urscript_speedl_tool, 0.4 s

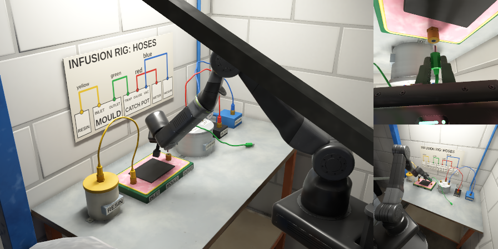R -83 676 1332, 10 72 69, -99 -1 15, 17. Base. Camera 782, 0 40 92, 100 1 0

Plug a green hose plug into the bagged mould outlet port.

speedl(in_tool([0.000, 0.000, 0.000, 0.00, 0.00, 0.00]), a=5)
rq_move(255)
set_base([0.000, 0.000, 0.000])
